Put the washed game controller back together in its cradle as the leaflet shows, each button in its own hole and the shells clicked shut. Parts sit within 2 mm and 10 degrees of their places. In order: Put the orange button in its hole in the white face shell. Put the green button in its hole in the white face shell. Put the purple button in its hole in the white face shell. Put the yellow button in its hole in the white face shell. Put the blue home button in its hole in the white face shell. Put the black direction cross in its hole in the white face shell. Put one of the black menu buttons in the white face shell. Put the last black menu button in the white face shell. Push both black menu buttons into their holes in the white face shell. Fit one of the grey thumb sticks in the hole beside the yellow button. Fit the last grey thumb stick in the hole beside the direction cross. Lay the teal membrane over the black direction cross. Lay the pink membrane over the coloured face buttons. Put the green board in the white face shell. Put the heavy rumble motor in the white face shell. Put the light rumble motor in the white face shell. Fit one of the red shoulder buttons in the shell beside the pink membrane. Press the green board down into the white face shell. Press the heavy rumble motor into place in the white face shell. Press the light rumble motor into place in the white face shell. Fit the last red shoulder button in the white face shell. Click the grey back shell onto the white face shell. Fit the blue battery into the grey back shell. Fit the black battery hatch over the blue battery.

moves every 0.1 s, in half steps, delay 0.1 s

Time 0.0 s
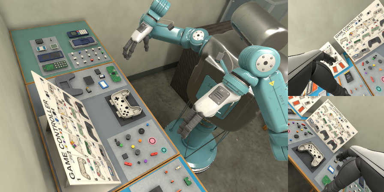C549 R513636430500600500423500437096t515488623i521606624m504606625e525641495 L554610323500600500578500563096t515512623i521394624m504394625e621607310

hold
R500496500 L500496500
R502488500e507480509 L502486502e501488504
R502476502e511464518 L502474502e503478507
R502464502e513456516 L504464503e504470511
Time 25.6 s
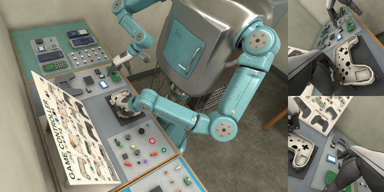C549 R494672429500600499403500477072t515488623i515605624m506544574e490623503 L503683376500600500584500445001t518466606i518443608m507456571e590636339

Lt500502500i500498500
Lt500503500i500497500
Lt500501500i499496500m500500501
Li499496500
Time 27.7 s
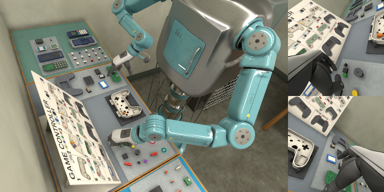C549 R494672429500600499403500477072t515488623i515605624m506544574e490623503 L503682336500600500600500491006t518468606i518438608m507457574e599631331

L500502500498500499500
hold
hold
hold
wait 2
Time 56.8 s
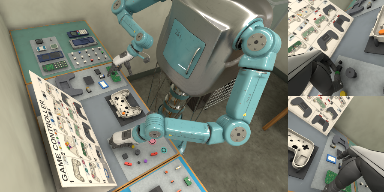C549 R494672429500600499403500477072t515488623i515605624m506544574e490623503 L504689338500600500600500506002t517466606i518442607m506457571e600636336

L502490501
L500476500
L499464497
L498464499
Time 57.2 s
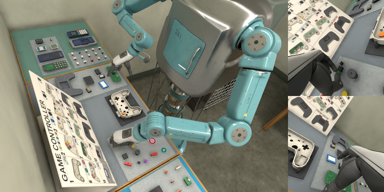C549 R494672429500600499403500477072t515488623i515605624m506544574e490623503 L504685338500600500600500505001t517465606i518442607m506457570e600635335

L498474499
L498484499
hold
hold
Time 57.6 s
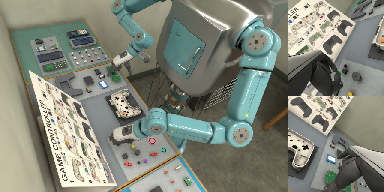C549 R494672429500600499403500477072t515488623i515605624m506544574e490623503 L504680338500600500600500506001t517465606i518442607m506457570e600634334

hold
hold
L503492511
L503484525
L505484550500498500500
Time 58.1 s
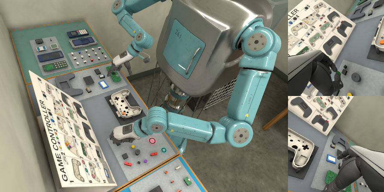C549 R494672429500600499403500477072t515488623i515605624m506544574e490623503 L504679339500600500600500505001t517465606i518442607m506457570e600634334

L506490574500496500500
L509496590500494500500
L507498596500494500500
L507502593501494498500
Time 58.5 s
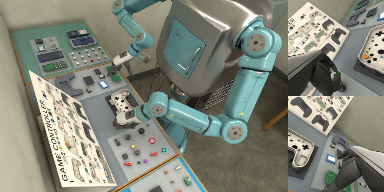C549 R494672429500600499403500477072t515488623i515605624m506544574e490623503 L506677356500600500600500509001t517465606i518442607m506457570e600638339

L506506586
L507510570500498500500
L505514550500498500500
L503518530
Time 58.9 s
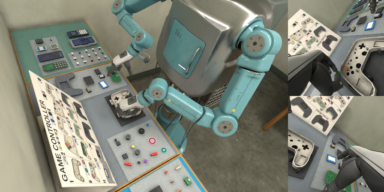C549 R494672429500600499403500477072t515488623i515605624m506544574e490623503 L507679372500600500599500512001t517465606i518442607m506457570e598644349

L501520510
hold
L500504500
hold
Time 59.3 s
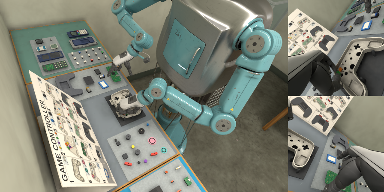C549 R494672429500600499403500477072t515488623i515605624m506544574e490623503 L507682375501600500599499512001t517465606i518442607m506457570e599645352

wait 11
L500504500
L498508499
L497508501
L499506502
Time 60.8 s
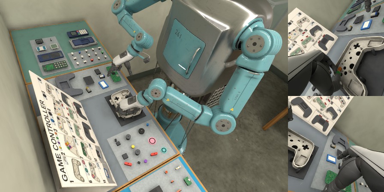C549 R494672429500600499403500477072t515488623i515605624m506544574e490623503 L507683375501600500599499512001t517465606i518442607m506457570e599645352

hold
hold
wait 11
L499500502
hold
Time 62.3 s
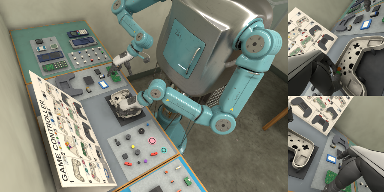C549 R494672429500600499403500477072t515488623i515605624m506544574e490623503 L507683375501600500599499512001t517465606i518442607m506457570e599645352

hold
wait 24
Lt500500499i500499500m500500501
Lt500502500i499497501m500500502
Li499496500
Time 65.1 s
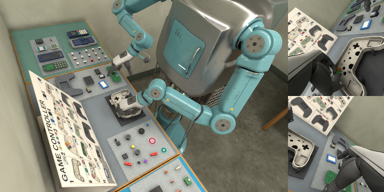C549 R494672429500600499403500477072t515488623i515605624m506544574e490623503 L507683375501600500599499512001t517465606i518442607m506457571e599645353

Lm500500502
Li500498500m500500502
Lt500501500
hold
L501498498
L503488490
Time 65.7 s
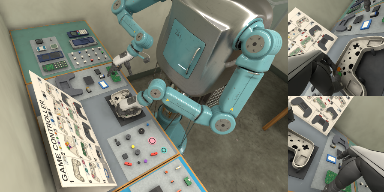C549 R494672429500600499403500477072t515488623i515605624m506544574e490623503 L507683375501600500599499512005t517468606i518438608m506457574e599645353

L510478476
L520480451499506502500
L529488429500512500500
L533496415500516500500
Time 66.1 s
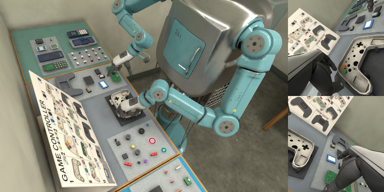C549 R494672429500600499403500477072t515488623i515605624m506544574e490623503 L509680369500600500599500510005t517468606i518438608m506457574e601643348

L534500410500518500500
L536500407500520500500
L538500406500520500500
L538500406503518499500
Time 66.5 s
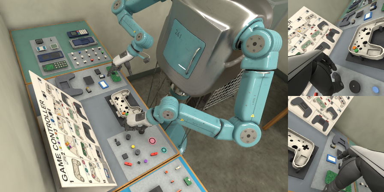C549 R494672429500600499403500477072t515488623i515605624m506544574e490623503 L517679350500600499600500497005t517468606i518438608m506457574e611635334

L535500409503518499500
L531502414500518500500
L531504423500516500500
L527508437500510500500
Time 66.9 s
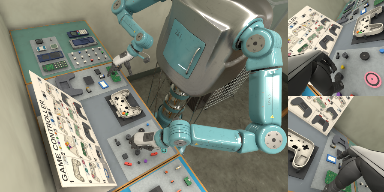C549 R494672429500600499403500477072t515488623i515605624m506544574e490623503 L524680331500600500599500483005t517468606i518438608m506457574e619623323

L520510451500506500500
L511514474
L503514490
L500510500
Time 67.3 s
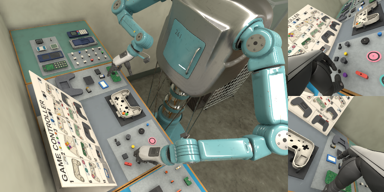C549 R494672429500600499403500477072t515488623i515605624m506544574e490623503 L529682320500600500597500478005t517468606i518438608m506457574e621619321

hold
L502502501
hold
L500500500
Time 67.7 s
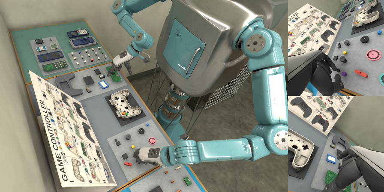C549 R494672429500600499403500477072t515488623i515605624m506544574e490623503 L529683320500600500597500478005t517468606i518438608m506457574e621619321

hold
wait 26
L502512508t500501500i499499500
L503524514
L503524514i500499500
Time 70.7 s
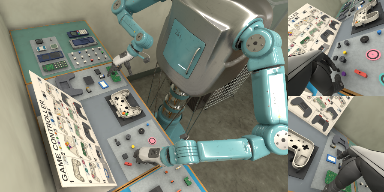C549 R494672429500600499403500477072t515488623i515605624m506544574e490623503 L529684321500600500597500478006t517468606i518438608m506457574e621620321

L503520507
L502514501
L500510500
hold
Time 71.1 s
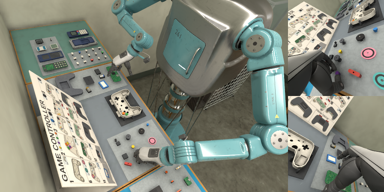C549 R494672429500600499403500477072t515488623i515605624m506544574e490623503 L530688322500600500597500478007t517469606i518437608m506457574e621622323

L500502500
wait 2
Lt500496500i500504500
Lt500495500i500505500
Li500505500
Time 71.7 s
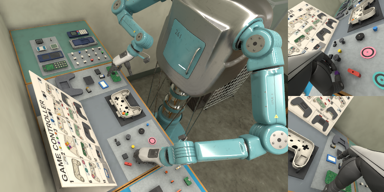C549 R494672429500600499403500477072t515488623i515605624m506544574e490623503 L530689322500600500597500478006t517468606i518438608m506457574e621622323

Li501505500
Lt500502499i500501499
Lm500500498
Lt501501499m500500497
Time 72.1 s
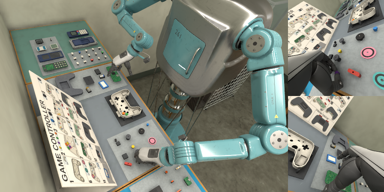C549 R494672429500600499403500477072t515488623i515605624m506544574e490623503 L530689322500600500597500478002t517466607i518441608m506457574e621622323

Lt501498500i500502500
Li500502500
Lm500500499
L500498500
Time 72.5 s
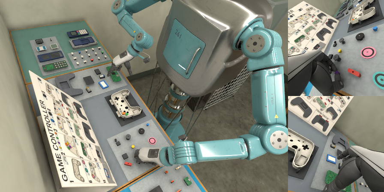C549 R494672429500600499403500477072t515488623i515605624m506544574e490623503 L530689322500600500597500478002t518466606i518442608m506457571e621622323

L500490500
L500480500
L500470500
L500466500
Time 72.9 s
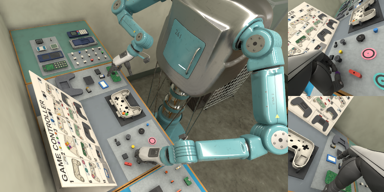C549 R494672429500600499403500477072t515488623i515605624m506544574e490623503 L530687322500600500597500478001t518466606i518442608m507457570e621621322

L500470500
L500480500
L500490500
hold
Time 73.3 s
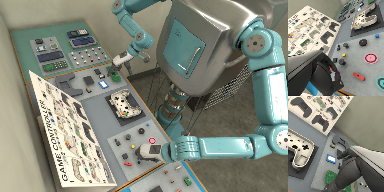C549 R494672429500600499403500477072t515488623i515605624m506544574e490623503 L530681322500600500597500478001t518466606i518442608m507457570e622619321

hold
hold
L497490510
L491480523
L481480547500498500500
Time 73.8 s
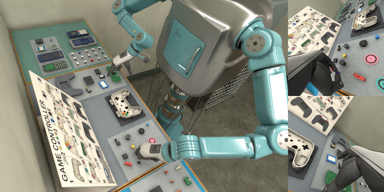C549 R494672429500600499403500477072t515488623i515605624m506544574e490623503 L529679323500600500597500478001t518466606i518442608m507457570e622618320

L471486571500494500500
L465494589500494500500
L464498597500494500500
L463498599500492500500
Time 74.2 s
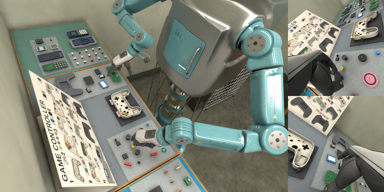C549 R494672429500600499403500477072t515488623i515605624m506544574e490623503 L524676337500600500598500481001t518466606i518442608m507457570e618623323

L466498599500492500500
L464498597500492500500
L462500596500492500500
L464502590500494500500
